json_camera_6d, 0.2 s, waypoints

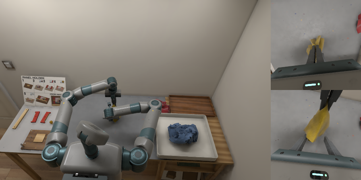R -193 245 1524, -1 30 96, 100 1 1, 76. L -183 127 1533, -1 71 70, 100 0 1, 4. Base. Camera 1349, 2 -71 -70
{"right": {"position": [-0.193, 0.245, 1.524], "rotation": [0.003, -0.955, 0.295, 1.000, 0.006, 0.009], "gripper": 0.076}, "left": {"position": [-0.183, 0.127, 1.533], "rotation": [-0.008, -0.701, 0.713, 1.000, 0.003, 0.014], "gripper": 0.004}, "base": [0.000, 0.000, 0.000]}

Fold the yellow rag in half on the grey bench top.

{"right": {"position": [-0.194, 0.245, 1.524], "rotation": [0.005, -0.956, 0.293, 1.000, 0.009, 0.012], "gripper": 0.037}, "left": {"position": [-0.183, 0.127, 1.533], "rotation": [-0.007, -0.701, 0.713, 1.000, 0.003, 0.013], "gripper": 0.000}, "base": [0.000, 0.000, 0.000]}
